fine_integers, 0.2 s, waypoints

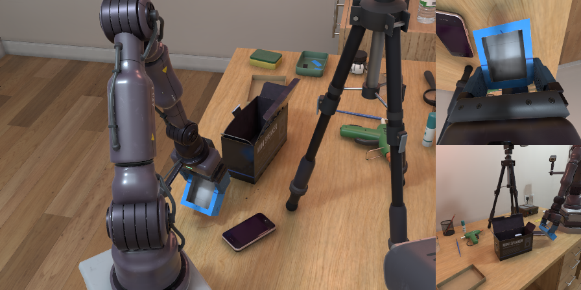R 234 245 857, 31 15 -94, -46 89 -1, 82. Camera -150 -553 1627, 37 70 -61, 86 -50 -5
23433,24496,85657,-6680,27145,1105,8160

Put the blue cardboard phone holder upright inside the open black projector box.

23505,24216,85739,-5896,26912,980,7902
